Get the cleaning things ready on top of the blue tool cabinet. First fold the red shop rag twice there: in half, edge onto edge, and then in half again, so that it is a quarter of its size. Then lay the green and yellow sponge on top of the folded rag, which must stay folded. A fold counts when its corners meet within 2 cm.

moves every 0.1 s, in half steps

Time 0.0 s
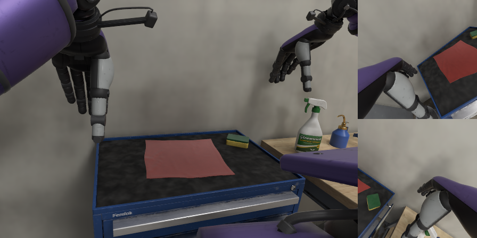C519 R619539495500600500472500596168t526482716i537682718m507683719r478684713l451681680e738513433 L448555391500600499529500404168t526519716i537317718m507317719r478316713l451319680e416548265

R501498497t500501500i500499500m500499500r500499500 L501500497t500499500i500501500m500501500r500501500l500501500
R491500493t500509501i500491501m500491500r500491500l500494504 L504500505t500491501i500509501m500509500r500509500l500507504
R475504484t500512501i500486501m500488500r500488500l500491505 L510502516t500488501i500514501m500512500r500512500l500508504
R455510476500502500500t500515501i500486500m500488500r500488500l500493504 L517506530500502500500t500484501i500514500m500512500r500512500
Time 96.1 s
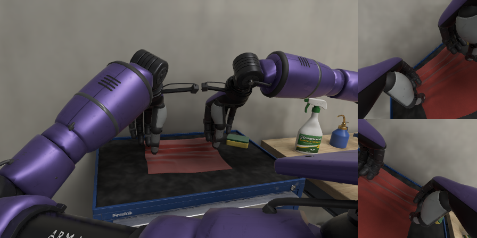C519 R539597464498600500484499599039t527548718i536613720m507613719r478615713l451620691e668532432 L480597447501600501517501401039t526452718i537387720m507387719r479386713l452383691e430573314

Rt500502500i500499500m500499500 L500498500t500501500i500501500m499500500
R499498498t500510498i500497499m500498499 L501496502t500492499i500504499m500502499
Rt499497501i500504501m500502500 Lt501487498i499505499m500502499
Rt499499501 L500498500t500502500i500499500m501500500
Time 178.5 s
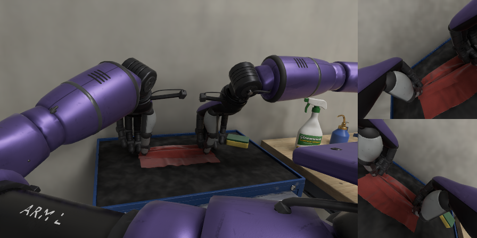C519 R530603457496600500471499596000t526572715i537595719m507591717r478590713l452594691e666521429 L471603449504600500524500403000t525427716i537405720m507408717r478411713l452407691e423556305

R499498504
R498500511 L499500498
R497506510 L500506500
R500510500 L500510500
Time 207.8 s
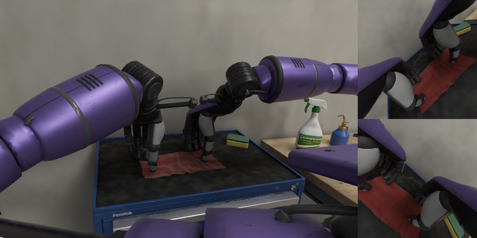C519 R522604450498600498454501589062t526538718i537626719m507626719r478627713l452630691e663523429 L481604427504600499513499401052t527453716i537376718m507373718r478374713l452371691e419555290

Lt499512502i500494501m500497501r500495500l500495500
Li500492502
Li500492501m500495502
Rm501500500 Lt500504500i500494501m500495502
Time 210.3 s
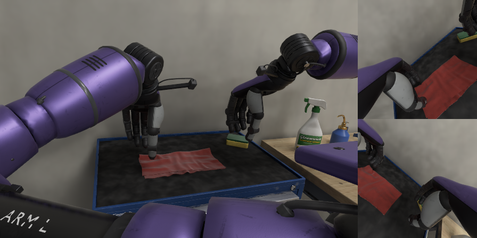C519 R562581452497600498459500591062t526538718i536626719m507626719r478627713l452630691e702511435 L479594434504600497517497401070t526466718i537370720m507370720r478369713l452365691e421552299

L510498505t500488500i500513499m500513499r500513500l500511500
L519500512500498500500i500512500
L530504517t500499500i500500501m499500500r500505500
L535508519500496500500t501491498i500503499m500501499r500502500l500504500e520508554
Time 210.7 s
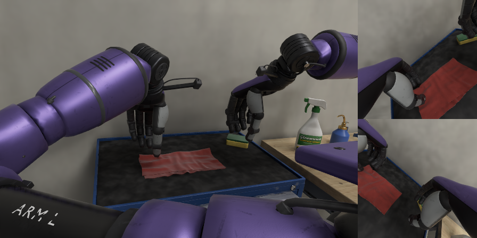C519 R562581452497600499459500591062t526538718i536626719m507626719r478627713l452630691e701511435 L482594437505600497518496402048t526456718i537381720m507381719r478381713l452376691e422553304

L536516517t500501500i500502500m500500501e518506549
L533520514503498501500t501491499i500508499m500505500e518514543
L524522506503498501500t501486497i500510498m500505499
L515520501t500499500i500501500m500501500
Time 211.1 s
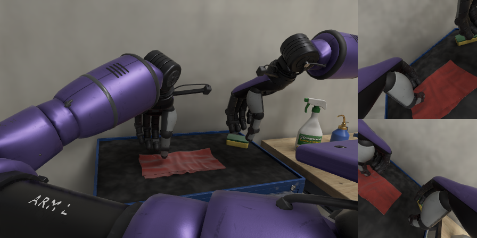C519 R563581452497600499459500591062t526538718i536626719m507626719r478627713l452630691e701511435 L489599440504600497521497402031t527444715i537390718m507384718r478382713l452379691e425554309

L509520497t499505502i500495501
L504518494m500499501
L503510490
L502504489t500501500
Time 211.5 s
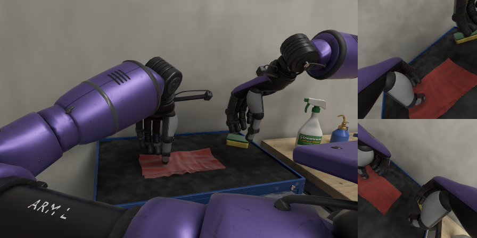C519 R563581452497600499459500591062t526538718i536626719m507626719r478627713l452630691e701511435 L490602439504600498520497402043t526453718i537383719m507383719r478382713l452379691e425556308

L503500486
L505500483
L506500483
L505498485
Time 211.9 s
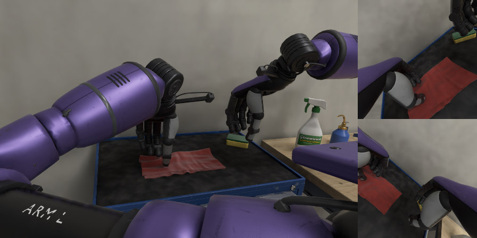C519 R563581452497600499459500591062t526538718i536626719m507626719r478627713l452630691e701511435 L491603437504600498520497402044t526453718i537383719m507383719r478382713l452379691e424556306

L503498486
L503498486
L504500488
L505502490502500499500
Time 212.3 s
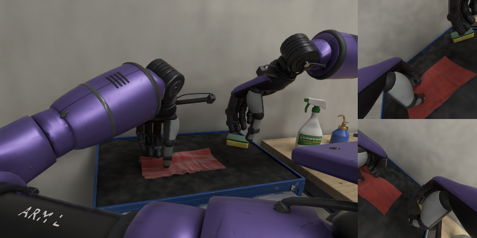C519 R563581452497600499459500591062t526538718i536626719m507626719r478627713l452630691e701511435 L491603434504600498520498402044t526453718i537383719m507383719r478382713l452379691e423556305

L504504494503500501500
L501506496503500501500
L501504497
hold
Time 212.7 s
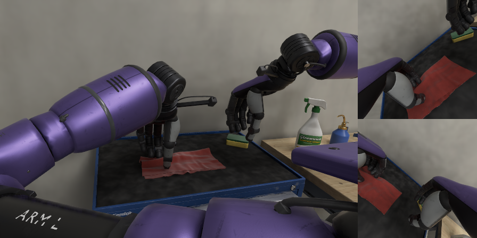C519 R563581452497600499459500591062t526538718i536626719m507626719r478627713l452630691e701511435 L492604434503600500520500402044t526453718i537383719m507383719r478382713l452379691e423557303

Lm500499500
hold
Lt500505500i500495500m500493501r500495500l500495500
Lt501514500i500486500m500485501r500488500l500488500
L501504496t501516500i500484500m500483501
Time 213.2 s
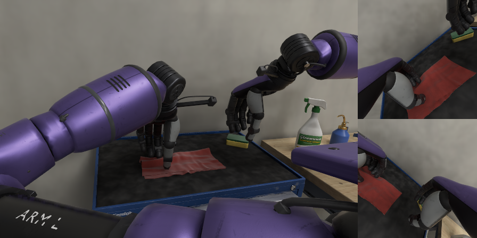C519 R563581452497600499459500591062t526538718i536626719m507626719r478627713l452630691e701511435 L492604434503600500520499402054t526458718i537378719m507378719r478377713l452373692e423557303

Lt500514500i500487500m500485501
Li500493500
Li500498500
Lt500492499i500502500m500499500r500502500l500502500
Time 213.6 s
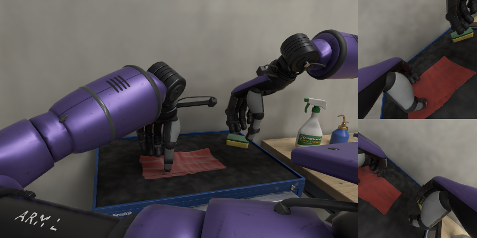C519 R563581452497600499459500591062t526538718i536626719m507626719r478627713l452630691e701511435 L492604434503600501520500402079t526471718i537365719m507367719r478370713l452367691e423557303

Lt501482498i500507499m500503500
Lt501474497i500512499m500506500
L501502497t502476496i500512499m500507500
Lt501486497m500506499r500502500l500502500
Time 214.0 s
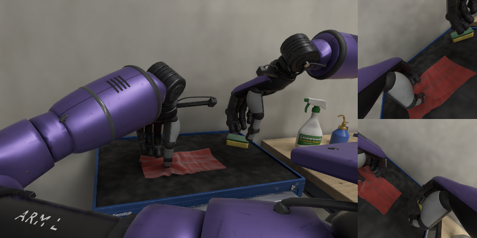C519 R563581452497600499459500591062t526538718i536626719m507626719r478627713l452630691e701511435 L492604434503600501520500402045t527446715i537377718m507373718r478372713l452369691e423557303

L502502495t500497500m500504500r500505500l500505500
L502502493t499505502m500503500r500506500l500506500
L501500491t499508503i500499501m500501501r500505500l500505500
L501500491t499507502m500501501r500504500l500504500
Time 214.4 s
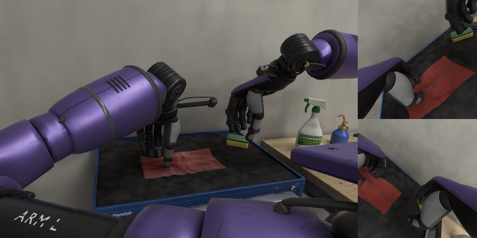C519 R563581452497600499459500591062t526538718i536626719m507626719r478627713l452630691e701511435 L492604433503600500520500402041t527446715i537379718m507377718r478378713l452375691e423557302

L501500491t499505502i500498501
L501502491t500504501r500502500l500502500
L501502491r500502500
L502502493l500502500
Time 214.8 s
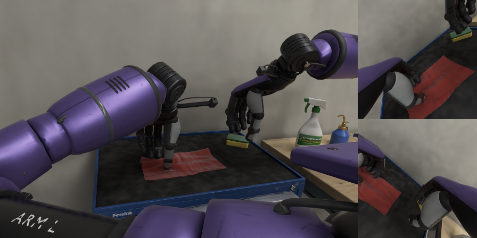C519 R563581452497600499459500591062t526538718i536626719m507626719r478627713l452630691e701511435 L492604432503600501520500402047t527451717i537377719m507378718r478381713l452377691e422557301

L502502495t500502500
hold
Lm500500501
L501502497497500499500t500502501
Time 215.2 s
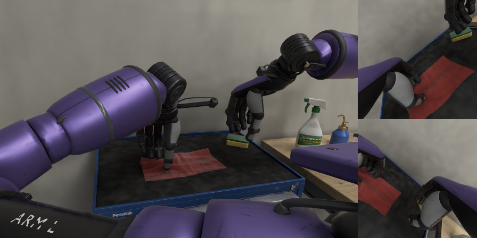C519 R563581452497600499459500591062t526538718i536626719m507626719r478627713l452630691e701511435 L492604431503600500521500402049t527452717i537377719m507378719r478382713l452379691e422557301

hold
hold
L501504497497500499500
hold
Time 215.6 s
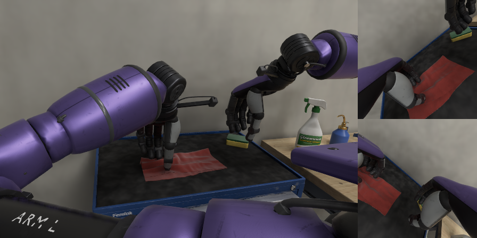C519 R563581452497600499459500591062t526538718i536626719m507626719r478627713l452630691e701511435 L492604432504600499521499402050t527454718i537377719m507378719r478382713l452379691e422557302

hold
L502504495
Lt500505500i500497500m500496501r500496500l500495500
L502504493t500512500i500492500m500491501r500488500l500488500
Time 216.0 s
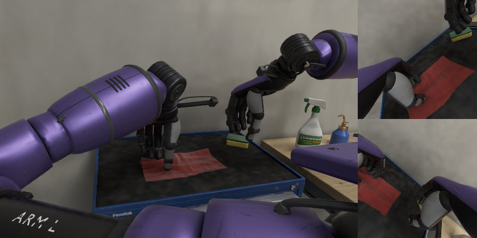C519 R563581452497600499459500591062t526538718i536626719m507626719r478627713l452630691e701511435 L492604431504600500521499402053t526456718i537376719m507377719r478379713l452376692e422557302

Lt500515500i500489500m500488501r500485500l500484500
L501504496497500499500t500513500i500491500m500488501r500488500
L501504496t500507500i500494500m500490501
Lt500502500i500496500m500492501
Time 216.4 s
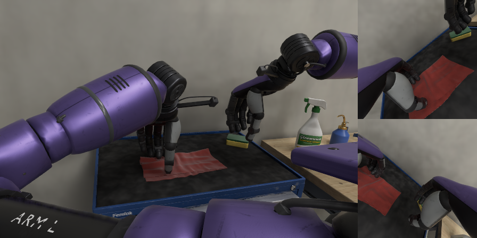C519 R563581452497600499459500591062t526538718i536626719m507626719r478627713l452630691e701511435 L492604431504600499521499402077t526470718i537366719m507368718r478365713l452362692e422557302

L502504495
L502504495496502499500
hold
L501504497i500500501m499497502
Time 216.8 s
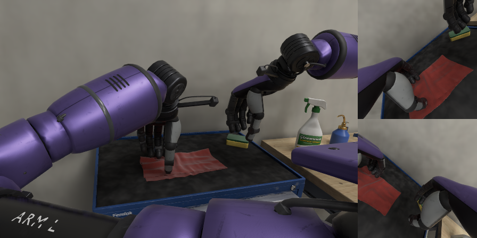C519 R563581452497600499459500591062t526538718i536626719m507626719r478627713l452630691e701511435 L492603430503600499520498402080t526470718i537364719m507365718r478365713l452362692e422556302

Li500501501
hold
Li500502500
L501502497m500498501
L501490496i500502499
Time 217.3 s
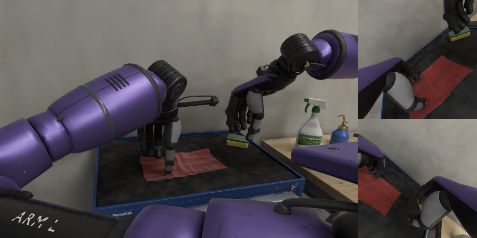C519 R563581452497600499459500591062t526538718i536626719m507626719r478627713l452630691e701511435 L492603430503600498520498402079t526470718i537365720m507364719r478365713l452362692e422556302

L497478497499498498500
L479476495504498501500m500500501e499496496
L459484492511496502500m500502499e492496471
L448494487516496503500m500503499
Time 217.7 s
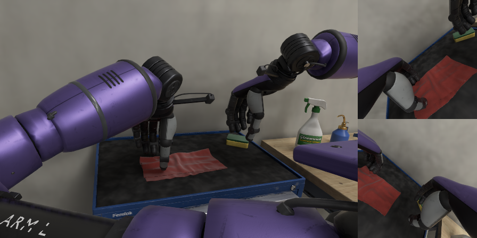C519 R563581452497600499459500591062t526538718i536626719m507626719r478627713l452630691e701511435 L487600430502600504522503402079t526470718i537366719m507364720r478365713l452362691e421554298

L450500486515496501500
L468506493
L490512497502498499500
R501498497 L502512499
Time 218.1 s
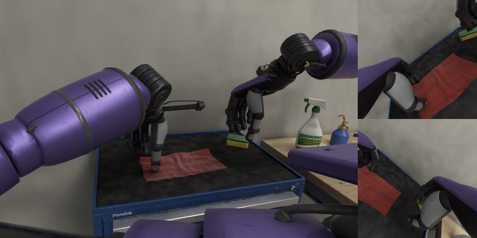C519 R563581452497600499459500591062t526538718i536626719m507626719r478627713l452630691e701511435 L481602429502600509523508403078t526470718i537366719m507366719r478365713l452362691e418555288

hold
L501498497501500502500
hold
hold
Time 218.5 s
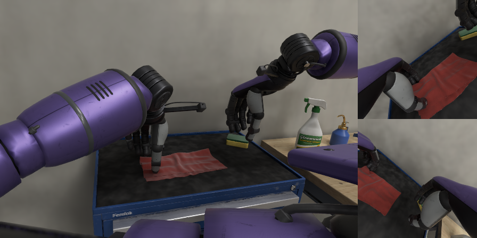C519 R563581452497600499459500591062t526538718i536626719m507626719r478627713l452630691e701511435 L481602429501600509523509403078t526470718i537366719m507366719r478365713l452362691e419555288

L499500498
L499502498
L501500496
L502498493
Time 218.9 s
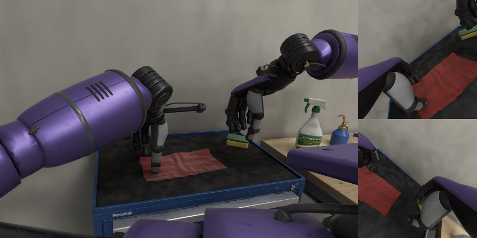C519 R562581452497600499459500591062t526538718i536626719m507626719r478627713l452630691e701511435 L481602429501600509523509403078t526470718i537366719m507366719r478365713l452362691e419555288

L503498490
L505500490
L505498490
L503498490
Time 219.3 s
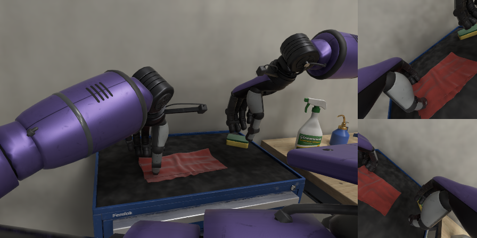C519 R563581452497600499459500591062t526538718i536626719m507626719r478627713l452630691e701511435 L482602427501600509523509403077t526470718i537366719m507366719r478365713l452362691e418555287

L502498493
hold
hold
Lt500501500
L501498497
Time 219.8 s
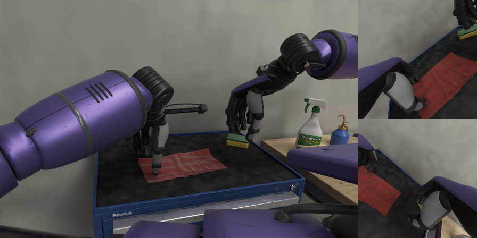C519 R562581452497600499459500591062t526538718i536626719m507626719r478627713l452630691e701511435 L482602427501600509523509403078t526470718i537366719m507366719r478365713l452362691e418555286

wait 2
L502498495
L504498492
L503496490
L503496490
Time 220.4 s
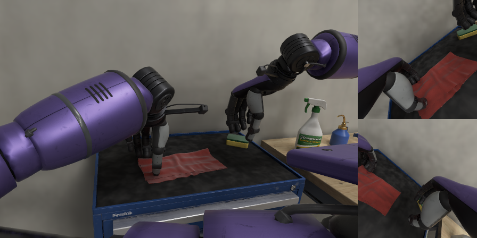C519 R563581452497600499459500591062t526538718i536626719m507626719r478627713l452630691e701511435 L482602426501600509523509403078t526470718i537366719m507366719r478365713l452362691e418555286

L503498490
L503498490
L502498493
L502498493
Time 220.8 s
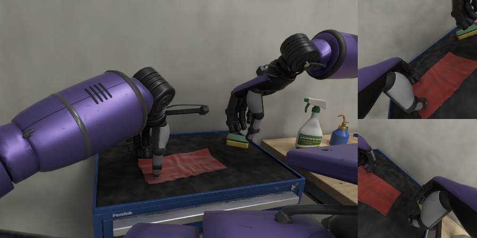C519 R562581452497600499459500591062t526538718i536626719m507626719r478627713l452630691e701511435 L482602424501600510523509403078t526470718i537366719m507366719r478365713l452362691e418555284

L502498493
hold
hold
hold
L502480499t500492500i500508500m500509500r500509500l500506500
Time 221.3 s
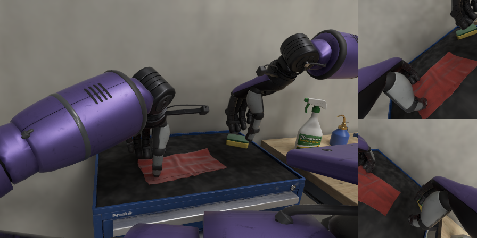C519 R563581452497600499459500591062t526538718i536626719m507626719r478627713l452630691e701511435 L482602424501600509523509403078t526470718i537366719m507366719r478365713l452362691e418555284

L501466497t500488500i500511500m500512500r500513500l500510500
L503472490499498498500t500488500i500511500m500512500r500513500l500510500
L506492481497494499500t500490500i500510500m500505500r500506500l500510500
L507502474496492499500t500497500i500504500m500505500r500505500l500504500
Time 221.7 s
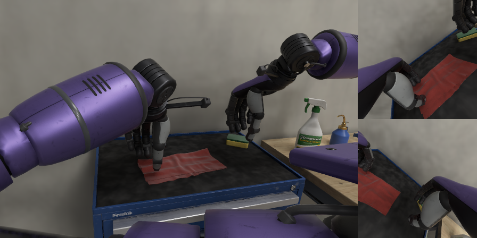C519 R563581452497600499459500591062t526538718i536626719m507626719r478627713l452630691e701511435 L483598422502600509525508404052t527458718i537379719m507379719r478379713l452374692e418554284

L511504471496492499500t500497500i500504500m500505500l500505500
L512504468496490499500t500498499i500501500m500501500
L509504467493490498500t501487497i500507499m501502499e503500520
L509504467493492498500t500497500i500501500m500501500
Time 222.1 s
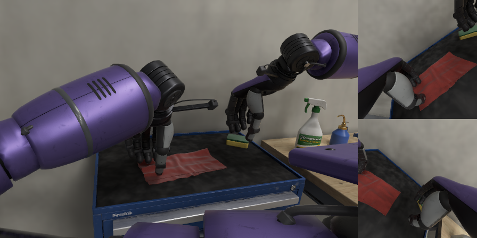C519 R563581452497600499459500591062t526538718i536626719m507626719r478627713l452630691e701511435 L485599415502600506533505406043t527452717i537384719m507382719r478382713l452378692e418553284

L510504469493492498500t500493499i500503499m500504499
L509504471494492500500t499503501i500499500m500501500
L507504478494494500500t499504501i500498501
L504512488
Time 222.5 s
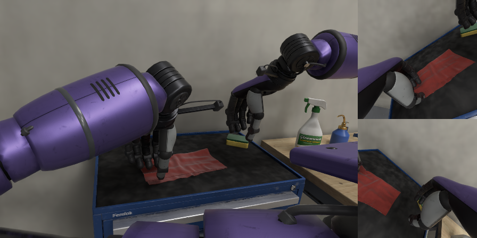C519 R563581452497600499459500591062t526538718i536626719m507626719r478627713l452630691e701511435 L487600410503600504539503408039t526450717i537385719m507384719r478382713l452378692e418553283

L502520495
L499522498t500501500
L500516500
L501508497
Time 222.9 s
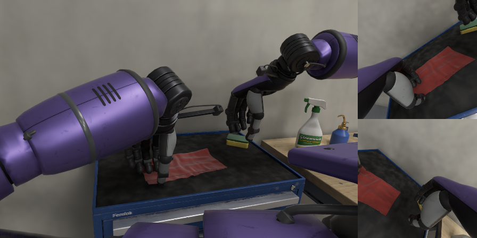C519 R563581452497600499459500591062t526538718i536626719m507626719r478627713l452630691e701511435 L487604409503600502538501408043t526453718i537383720m507384719r478382713l452378692e418554284

Lm500499501
hold
hold
L500508500t500496500i500505500m500503501r500505500l500505500
L498508505t500488500i500512499m500511500r500512500l500512500
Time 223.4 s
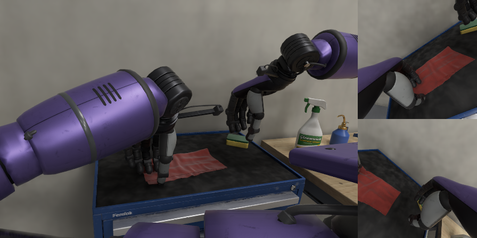C519 R563581452497600499459500591062t526538718i536626719m507626719r478627713l452630691e701511435 L487604410503600502538501408043t526453718i537384720m507385719r478383713l452379692e418554284

L498508507i500511500
L498508505t500494500i500506500m500505500
L497508503t501494499i500502500m500502500
L497508503t501494498i500502499r500506500l500506500
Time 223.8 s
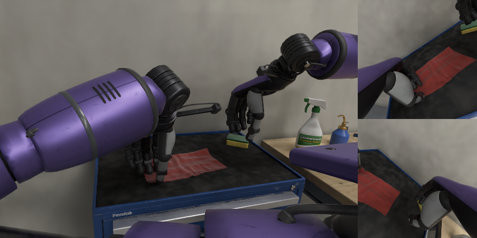C519 R563581452497600499459500591062t526538718i536626719m507626719r478627713l452630691e701511435 L486604411503600501538500408024t526445718i536395719m507395719r478394713l452390692e418554285

L498508505t501485496i500506498m500503499
L498508505t502480494i500510497m500504499
L499506503
Lt501492498i500504499r500501500l500501500
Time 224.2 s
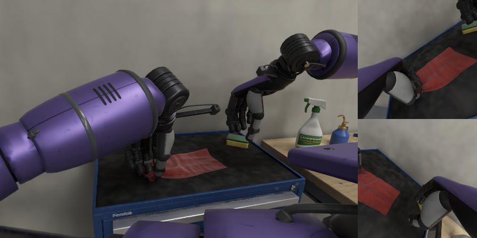C519 R563581452497600499459500591062t526538718i536626719m507626719r478627713l452630691e701511435 L485604412503600502538501408001t528429713i537403717m507401717r478400713l452396692e418554285

Lt500498500
Lt500500501i500501500r500502500l500502500
Lt499503502i500500501m500499502
Lt499505502i500499501m500498502r500502500l500502500
Lt499505502m500498502r500502500l500502500
L501504497t500504501i500498501m500499501r500502500l500502500
